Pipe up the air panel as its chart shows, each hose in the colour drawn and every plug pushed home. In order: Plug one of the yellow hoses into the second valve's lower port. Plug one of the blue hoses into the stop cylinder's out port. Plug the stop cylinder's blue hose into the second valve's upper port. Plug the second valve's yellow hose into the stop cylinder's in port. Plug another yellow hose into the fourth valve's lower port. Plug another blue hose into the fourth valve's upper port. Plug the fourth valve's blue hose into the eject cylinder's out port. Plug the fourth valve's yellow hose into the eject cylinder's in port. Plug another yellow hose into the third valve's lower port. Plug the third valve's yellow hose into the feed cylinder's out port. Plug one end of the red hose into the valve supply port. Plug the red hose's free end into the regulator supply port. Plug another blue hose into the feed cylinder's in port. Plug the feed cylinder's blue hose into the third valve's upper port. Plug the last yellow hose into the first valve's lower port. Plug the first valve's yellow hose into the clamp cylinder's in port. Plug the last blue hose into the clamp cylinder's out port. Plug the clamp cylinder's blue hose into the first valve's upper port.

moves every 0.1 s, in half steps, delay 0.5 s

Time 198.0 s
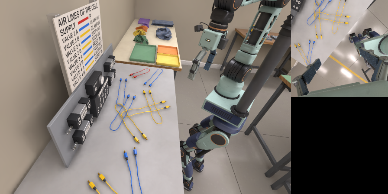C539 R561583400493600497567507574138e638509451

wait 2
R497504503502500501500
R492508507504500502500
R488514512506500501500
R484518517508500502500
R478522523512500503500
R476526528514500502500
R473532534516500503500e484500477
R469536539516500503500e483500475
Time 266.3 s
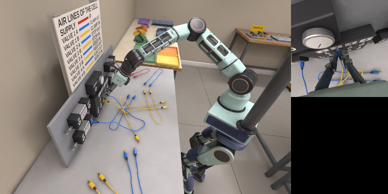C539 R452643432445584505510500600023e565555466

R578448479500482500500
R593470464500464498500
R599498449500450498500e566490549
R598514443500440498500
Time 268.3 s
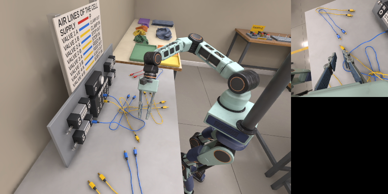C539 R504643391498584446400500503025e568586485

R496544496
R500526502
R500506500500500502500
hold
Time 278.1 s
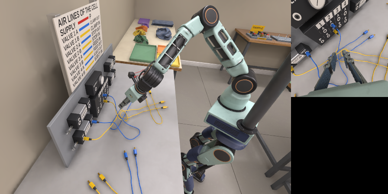C539 R480642412456584533561501580025e564538440

R547508602500532498500e527490525
R547508600502532498500e525492523
R547508600502530500500e525494525
R547512596500528500500
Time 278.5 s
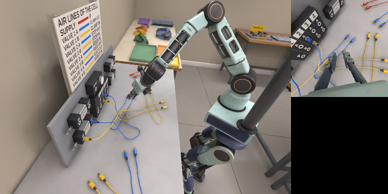C539 R490644434465584541577501564025e571534447

R544516592500528498500
R534536573500524498500
R521552546500514500500
R511552523500506500500
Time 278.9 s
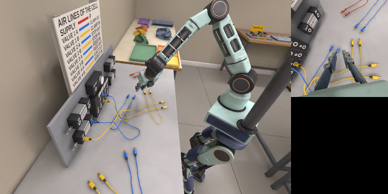C539 R501646456476585548590500544025e578531452

R503538506e479524514
R500522500e487516509
Re496506502
hold
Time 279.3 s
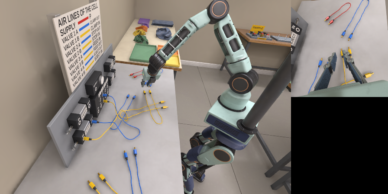C539 R509652473486585551596500527025e581532458

hold
R498514500502510500500
R494532501502518500500
R494544499500512500500
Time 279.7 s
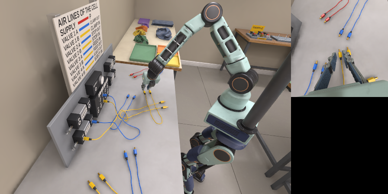C539 R510659475487585551597500526025e577536461

R498542500500506500500
R500526500
R500514500
hold
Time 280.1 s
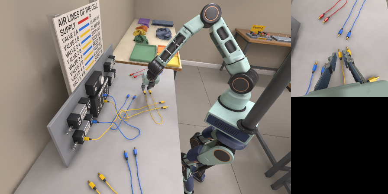C539 R509661475489585552598500521025e576538461

hold
hold
R500504500500500500475
hold
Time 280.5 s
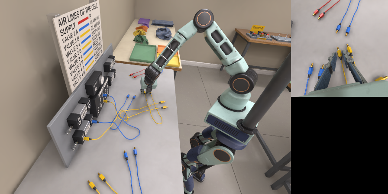C539 R509668475492585553599500516025e570544461

hold
R502502500
hold
hold
hold
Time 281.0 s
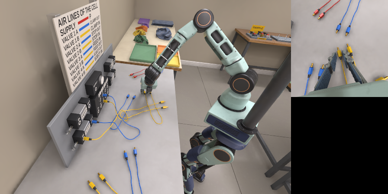C539 R509668475491584553599500516025e570544461

hold
R502480498
R499456492498496500500e524474497
R486434483500482500500e536462494
R473432477500468498500
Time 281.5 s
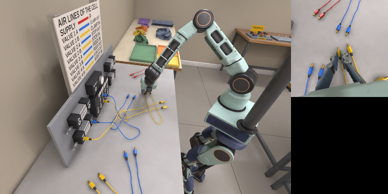C539 R509668475491584553599500516013e569544461

R456452468500452498500
R448476465500442500500
R444490464500438502500
R446490464498438500500
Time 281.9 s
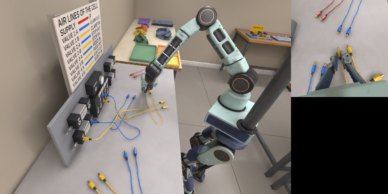C539 R508662474489585552598500519013e572541461

R446490464498436500500e518500522
R446490464498436500500e515506527
R446492464498436500500e511512529
R446492464500438502500e507518531
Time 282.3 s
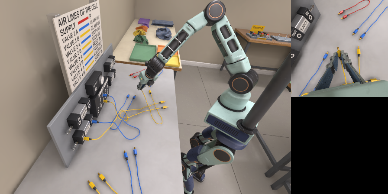C539 R499653467472585545584499554013e579534459

R440496468500442502500
R435502475498450500500
R426514488498468500500
R426522500
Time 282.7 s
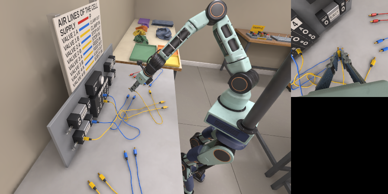C539 R487651459455585527550499587013e582534463

R440520502
R460510504502500502500
R478502504
hold
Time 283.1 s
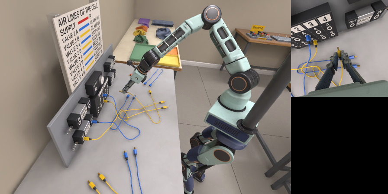C539 R474651453448585507513500599013e581541470

R500500500
hold
R498500500
R492500501
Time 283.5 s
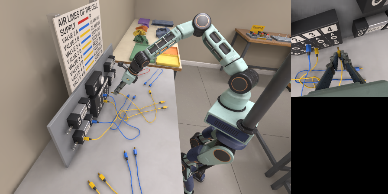C539 R462654454447585505510500599013e573551472

R486500500
R484500500
R484500502
R484500502500498500500
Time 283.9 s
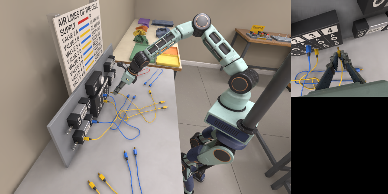C539 R462654454447585506510500599013e572551472

R484500502
R484498502500500502500e494514505
R484498500e494512503
R480498500500500504500
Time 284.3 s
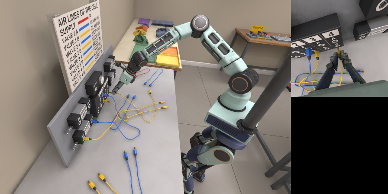C539 R459654454447585506510500599013e571553472

R480498500
R480498500
R478498500501500506500
R478498500
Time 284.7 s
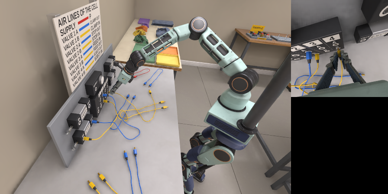C539 R456654454447585505510500600013e569556472

hold
hold
R492498501
R500500500
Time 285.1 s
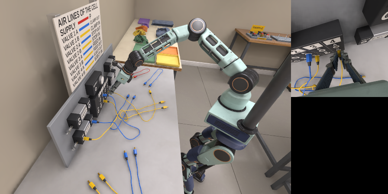C539 R454654454447585506510499599013e567557472

hold
R500498500498500502512
hold
R502500500500500500500
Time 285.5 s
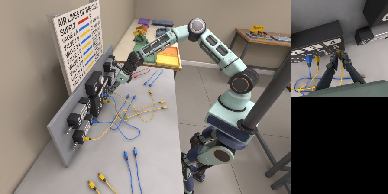C539 R454654454447585506510499599013e567558472

hold
R502498500
R514484500
R530466499500502500500
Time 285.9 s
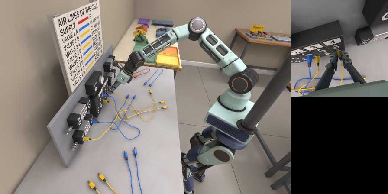C539 R454654454445583505510500600020e568556472

R548448499500512500500
R556444500500524500500
R549462505500542498500e519440456
R531490509500556498500e488468449
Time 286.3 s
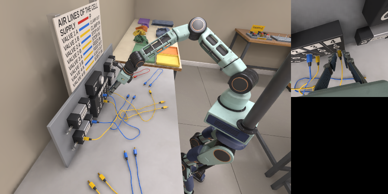C539 R455654454445584505510500600025e568556472

R519506512500562498500e470488447
R517508512500564498500e464498450
R519506512500564498500e461510456
R519508510502564498500e460516462
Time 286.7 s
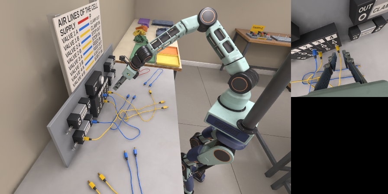C539 R465643454446583513523500597025e576544469

R519508510502562498500e458522466
R519508510500562500500e458526468
R519508510500562500500e461532472
R519508512500564500500
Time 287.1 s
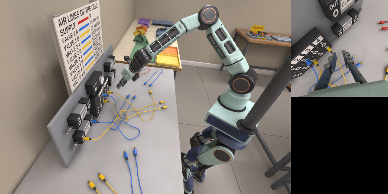C539 R470644457458584534564501577025e572539458

R519508510500564500500
R519514510500562500500
R517534506500548500500
R513554505500534500500
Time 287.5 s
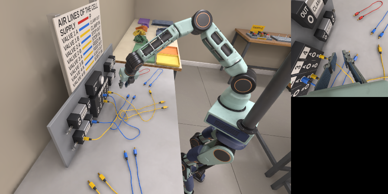C539 R474645459479584549592500539025e563544451

R507554505500520500500e476544501
R500542502e485532506
R500522500
hold
